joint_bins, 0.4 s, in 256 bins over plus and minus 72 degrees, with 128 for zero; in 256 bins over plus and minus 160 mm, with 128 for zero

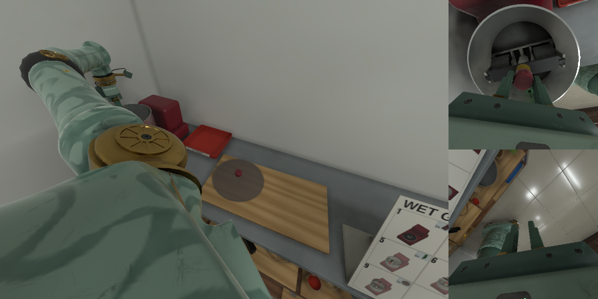R joints 43 38 -18 94 160 156 -54, 498 -361 145, 0 0 -100, 10 -100 0, 22. L joints 74 121 -93 43 145 -99 142, -26 815 257, 0 1 -100, 19 -98 -1, 39. Torso joints 318. Base. Head 64 43. Camera 110 75 599, 32 66 -68, 90 -44 0

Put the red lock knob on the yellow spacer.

128 128 128 128 128 128 128 51 133 128 125 128 125 130 127 67 128 128 128 128 128 128
